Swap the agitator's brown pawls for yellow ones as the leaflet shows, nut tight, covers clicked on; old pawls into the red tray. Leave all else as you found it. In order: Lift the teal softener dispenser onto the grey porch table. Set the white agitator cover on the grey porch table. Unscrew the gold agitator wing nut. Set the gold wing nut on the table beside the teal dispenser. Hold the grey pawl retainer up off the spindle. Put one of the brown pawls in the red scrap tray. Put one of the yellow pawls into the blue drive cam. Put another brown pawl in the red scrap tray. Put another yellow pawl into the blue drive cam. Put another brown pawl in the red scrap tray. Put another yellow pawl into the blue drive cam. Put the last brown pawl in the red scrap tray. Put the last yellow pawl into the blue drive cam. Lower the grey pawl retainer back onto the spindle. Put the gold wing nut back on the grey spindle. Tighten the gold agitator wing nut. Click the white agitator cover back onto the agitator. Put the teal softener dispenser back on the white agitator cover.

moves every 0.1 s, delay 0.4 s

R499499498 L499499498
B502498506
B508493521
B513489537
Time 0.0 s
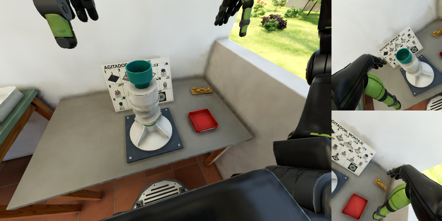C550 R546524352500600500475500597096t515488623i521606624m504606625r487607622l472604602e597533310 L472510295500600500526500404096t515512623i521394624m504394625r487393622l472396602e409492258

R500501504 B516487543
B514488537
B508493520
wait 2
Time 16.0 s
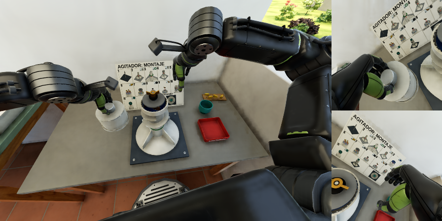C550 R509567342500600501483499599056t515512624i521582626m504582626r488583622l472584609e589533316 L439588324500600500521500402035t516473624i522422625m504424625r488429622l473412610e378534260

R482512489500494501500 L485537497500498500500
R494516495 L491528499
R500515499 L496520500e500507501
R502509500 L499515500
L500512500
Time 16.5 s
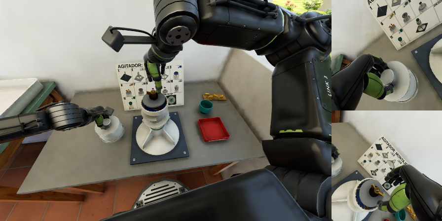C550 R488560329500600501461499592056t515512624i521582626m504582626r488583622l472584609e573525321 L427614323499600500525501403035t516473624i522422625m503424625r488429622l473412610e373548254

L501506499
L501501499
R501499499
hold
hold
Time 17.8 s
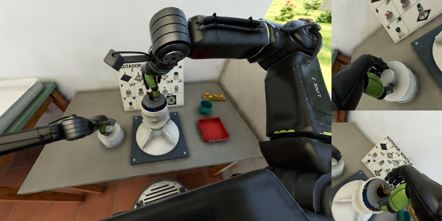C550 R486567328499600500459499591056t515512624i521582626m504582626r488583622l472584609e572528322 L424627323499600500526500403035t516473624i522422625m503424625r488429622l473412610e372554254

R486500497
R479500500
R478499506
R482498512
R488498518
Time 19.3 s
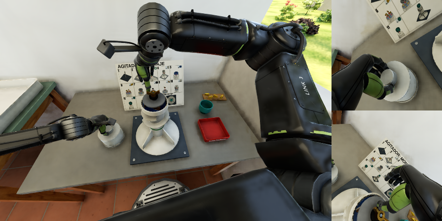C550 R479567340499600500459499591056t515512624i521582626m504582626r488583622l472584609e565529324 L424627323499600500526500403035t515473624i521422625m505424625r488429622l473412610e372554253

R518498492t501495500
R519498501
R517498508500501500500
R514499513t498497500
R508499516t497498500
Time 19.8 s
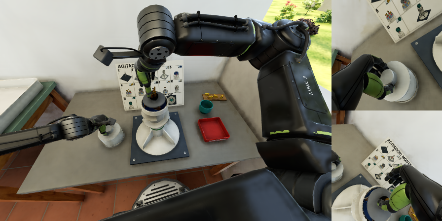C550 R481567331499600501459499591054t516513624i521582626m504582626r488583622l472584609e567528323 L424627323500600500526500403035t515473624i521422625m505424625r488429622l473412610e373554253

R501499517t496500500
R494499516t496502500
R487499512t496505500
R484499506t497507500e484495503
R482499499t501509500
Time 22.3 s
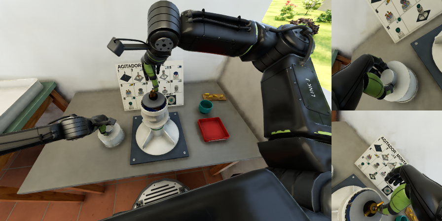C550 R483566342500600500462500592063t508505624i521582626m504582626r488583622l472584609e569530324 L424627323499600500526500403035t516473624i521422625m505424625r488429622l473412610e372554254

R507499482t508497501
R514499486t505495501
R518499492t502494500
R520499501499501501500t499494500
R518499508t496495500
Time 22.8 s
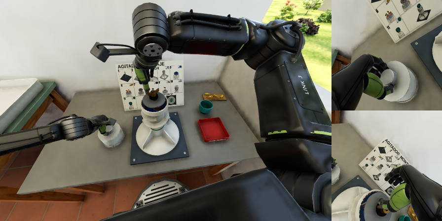C550 R479566334500600501462499592049t515518624i521582626m504582626r488583622l472584609e564528324 L424627323499600500526500403035t516473624i521422625m505424625r488429622l473412610e372554253

R514498513500500500500t495496500
R507498516t494498500
R500499518t493499499e500501500
R494499516t493502499e494499501
R488499512500501500500t494505499
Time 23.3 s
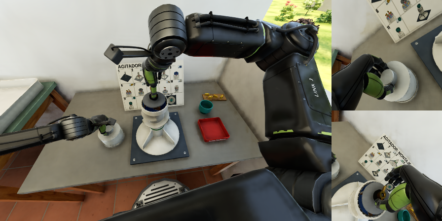C550 R487566333499600500463499593056t521511625i521582626m504582626r488583622l472584609e572530323 L424627323499600500526500403035t516473624i521422625m505424625r488429622l473412610e372554254

R484499506t497508500
R482499499t501509500
R483499491t505509501
R486499484t509507501
R493499480t509504501
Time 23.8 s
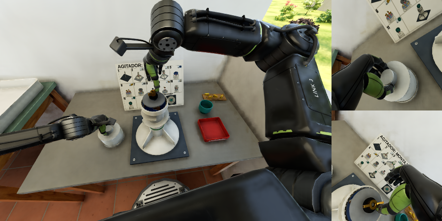C550 R486566341500600500463500593063t512504624i521582626m504582626r488583622l472584609e571530323 L424627323499600500526500403035t516473624i521422625m505424625r488429622l473412610e372554254

R500499478t509501501
R508499480t508498501
R515499486500501500500t505495501
R519499493t502494500
R520499501t499493500
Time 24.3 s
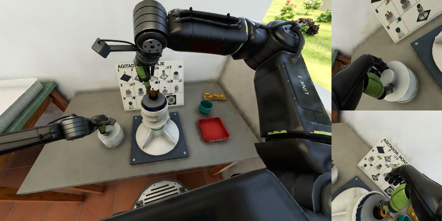C550 R479566337500600500464500593050t511517624i521582626m504582626r488583622l472584609e564528324 L424627323499600500526500403035t516473624i521422625m505424625r488429622l473412610e372554253

R518499507t497494500e518502496
R513499512t496495500e514502497
R507499516t495496500e507503499
R501499518500501500500t494498499
R494499516t494501499
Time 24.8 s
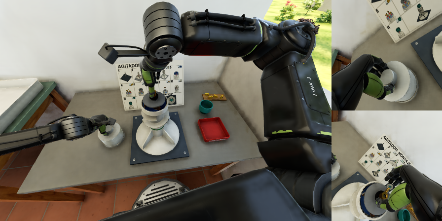C550 R486566332500600501464499593053t521514625i521582626m504582626r488583622l472584609e570529323 L424627323499600500526500403035t516473624i521422625m505424625r488429622l473412610e372554254

R488499512t494504500
R488499507t497508500
R493500502t501509500
Rt504509500
Rt505508501
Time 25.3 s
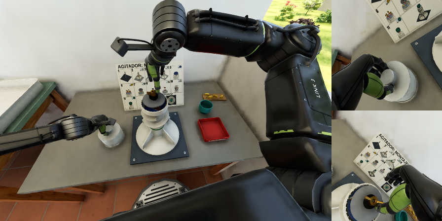C550 R487566340500600500465500594064t515503624i521582626m504582626r488583622l472584609e572530323 L424627323499600500526500403035t516473624i521422625m505424625r488429622l473412610e372554254

Rt505507501
Rt505506501
R498499499t505505500
R491498496t505503500
R485498493t505502500
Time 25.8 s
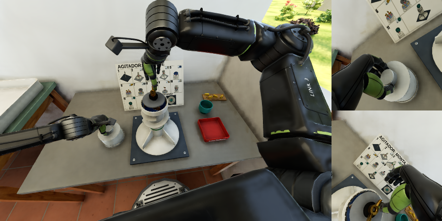C550 R484566342500600500465500594057t511510624i521582626m504582626r488583622l472584609e569530323 L424627323499600500526500403035t516473624i521422625m505424625r488429622l473412610e372554254

R486499488t505501500
R490500483t505499500
R498499481501501500500t505497500
R507498481t502496500
R513497485t498497500
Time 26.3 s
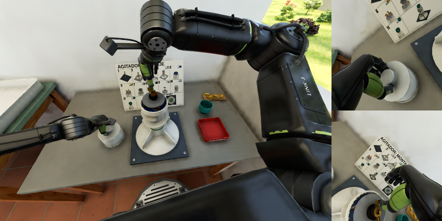C550 R481566341500600500465500594052t513515624i521582626m504582626r488583622l472584609e565529324 L424627323499600500526500403035t516473624i521422625m505424625r488429622l473412610e372554254

R517498490t496497500
R519499497
R519500505e520501495 Lt503470489m500512496
R516500511499501500500
R512499513
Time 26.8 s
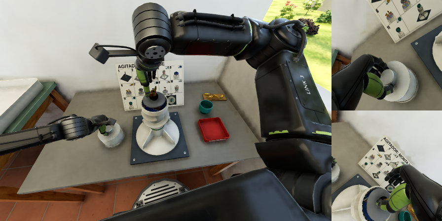C550 R481566332500600502466499594054t518513624i521582626m504582626r488583622l472584609e565528324 L424627323499600500526500403035t516473624i521422625m505424625r488429622l473412610e372554254

R506499508
R501500500
R494502483
R489503469
R492502477
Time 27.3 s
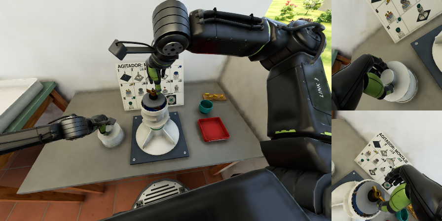C550 R490565335500600501467499594056t515511624i521582626m504582626r488583622l472584609e573529322 L424626323499600500526500403035t516473624i521422625m504424625r488429622l473412610e372553254

R498500491
R501499499
hold
hold
hold
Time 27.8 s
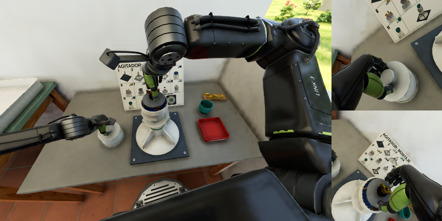C550 R487567328500600501467499594056t515511624i521582626m504582626r488583622l472584609e569527323 L424627323499600500526500403035t516473624i521422625m504425625r488429622l473412610e372553254

Rt500505500i500496499m500494499r500495500l500496500 Lt501484496i500510499m500506499
Lt501500500i500501500m500501500l500499500
Rt500505500i501495500r500495500l500496500 Lt500502500i500498500m500498500r500498500l500498499
Rt500504500i501496500m500495500r500495500l500496500 Lt500504500i500496500m500496500r500495500l500496499
Rt500504500i500496500r500495500l500496500 Lt499514500i500489500m500489500r500488500l500491496
Rt500504500i500495500m500496500r500495500l500496500 Lt499529500i500478500m500479500r500477500l500488495
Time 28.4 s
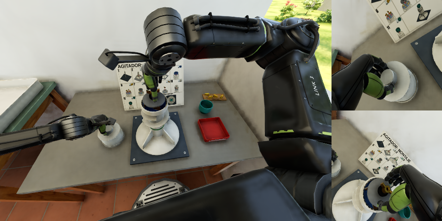C550 R487567328500600501467499594054t515512624i520582625m504581626r488582622l472584609e569527323 L424627323499600500526500403035t516474624i521422625m504424625r488429622l473412610e372553254

Rt500504500i500496500m500496500r500495500l500496500 Lt499532499i500480499m501476500r500476501l499488495
Rt500504500i500496500m500496500r500495500l500496500 Lt500523498i500488499m501481500r500480499
Rt500504500i500496500m500496500r500495500l500495500 Li500495498l500497498
Rt500504500i500496500m500496500r500495500l500495500 Lr500493499
Rt500504500i500496500m500496500r500495500l500495500 Lt500501500
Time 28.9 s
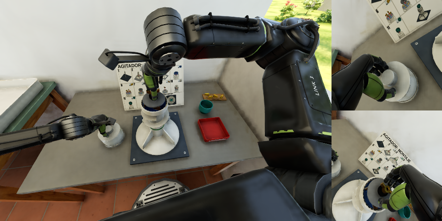C550 R487567328500600501467499594040t515519624i521574625m504573625r488573622l472577609e569527323 L424626323499600500526500403063t516489625i521409626m503413626r488416622l473403606e372553254

Rt500504500i500496500m500496500r500495500l500495500
Rt500504500i500496500m500496500r500495500l500495500
Rt500504500i500496500m500501500r500495500l500494500
Rt500504500i500496500m500501500r500495500l500494500
Rt500504500i500496500r500495500l501494500
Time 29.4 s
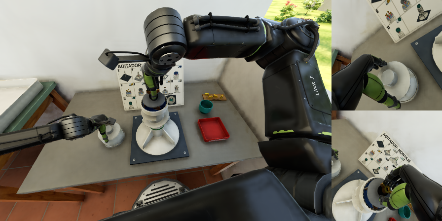C550 R487567328500600501467499594028t515525624i521568625m504567625r488566622l472569609e569527323 L424626323499600500526500403096t515512623i521399626m504394626r487394621l473399604e372553254

Rt500504500i500496500r500495500l501494500
Rt499504500i500501500r500495500l500494500
Rt499505500r500497500l500494500
Rt500505500r500500499
Rt500505500
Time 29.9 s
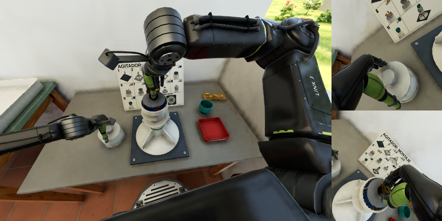C550 R487567328500600501467499594019t516530624i521563625m504567625r488558622l472561609e569527323 L424626323499600500526500403096t515512623i521399626m504394626r487393621l473399604e372553254

Rt500502499i500498499m500499499r500505500l500507500
Rt500506498i500495499m500497499l500508500
Rt501511496i499492498m500495499
Rm500496499
Rt501508497i500495499r500499499
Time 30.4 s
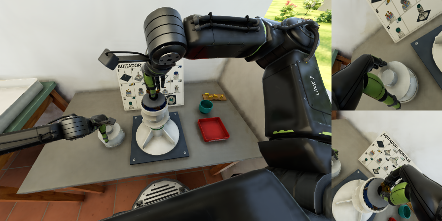C550 R487567328500600500467499594015t515536625i521564626m504567625r488555621l472553610e569527323 L424626323499600500526500403096t515512623i521399626m504394626r487393621l473399604e372553254

R501496499m500496499r500498499
R501491499
R502486500 L502493499
R503481501 L502482499
R511485505 L507472500e500485501
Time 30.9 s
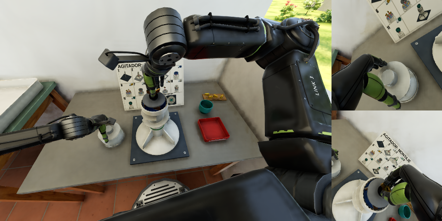C550 R487567328500600500467499594011t515538624i521562625m504566625r488559622l472561610e569527323 L424627323499600500526500403096t515512623i521399626m504394626r487393621l473399604e372553254

R524496512 L516464501500501500500e503481507
R535506519500501500500 L527460503500502500500e508479515
R543511523 L534459503500503501500e514479522
R545511525500501501500 L537456504500503501500e516476524
R544514525501502500500 L537456503500503500500e518475523
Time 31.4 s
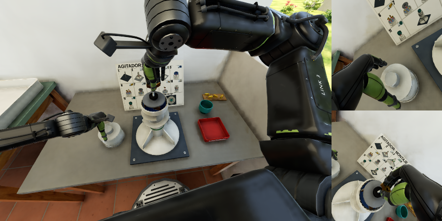C550 R488561329500600501467499594011t515538624i522561625m504565625r487558621l472561610e571525322 L425621323500600500526500404096t515512623i521399626m504394626r487393622l473399604e372551254

R541521525t500510497i499495498 L535458502500503500500e520474521
R535527523500501500500t500511496i499494498m500496498 L534459502500503500500e522474520
R530534521500502500500t500512496 L535458502500504499500e524474518
R525540519m501495498 L536457502500504499500
R519544516 L537458502500503500500
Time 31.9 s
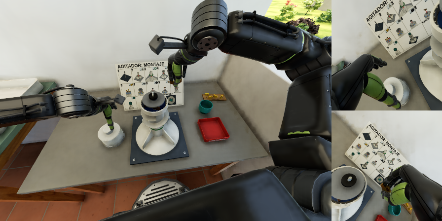C550 R510566342500600501469499595011t515538624i522561625m504565625r487558621l472561610e593535314 L442597325499600501521501402096t515512623i521399626m504394626r487393622l473399604e379538264

R513547514501501500500 L540461502500503500500
R510549512501502500500 L542468503500503500500
R509550512e504515496 L544475503500503500500e538481517
R509549512500501500500 L541487502500503500500e535487515
R508547512500501500500 L532502500500503500500e527496514
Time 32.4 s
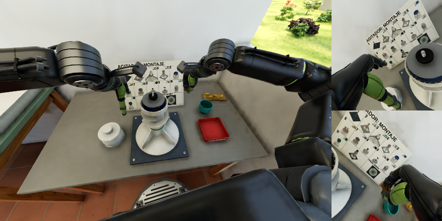C550 R526587354500600500471500596010t515538624i521561625m504565625r487558621l472561610e606548306 L462574326499600501515501401096t515512623i521399626m504394626r487393622l473399604e393523274

R506547512 L519513499
R506548513501502500500 L507519499
R506547511 L501521499
R505542508 L499519499
R504533506 L499513498
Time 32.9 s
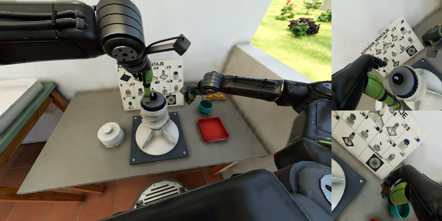C550 R531615361500600500473500596010t515538624i521561625m504565625r487558621l472561610e607557305 L484565328499600500509500400096t515512623i521399626m504394626r487393622l473399604e411515284

R502523503
R501516501
R500513499t500509498i500496499m500496499r500498499
R499508499t500506498i500497499 L499499499
R499503499
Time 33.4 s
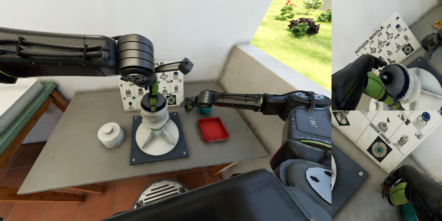C550 R534640367500600500474500597010t515538624i521561625m504565625r487558621l472561610e604566306 L487575328499600500509500400096t515512623i521399626m504394626r487393622l473399604e413520287

Rr500499500
Rt500508498m500497499
hold
hold
Rt500509497i500496499m500496499
